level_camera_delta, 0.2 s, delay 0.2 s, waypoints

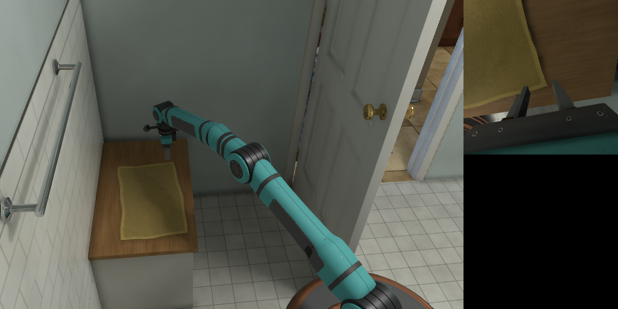R -231 1282 1562, 0 100 0, -18 0 98, 45. Camera 1784, 3 63 77, 100 -5 0

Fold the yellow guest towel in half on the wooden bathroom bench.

R497534495501499501500
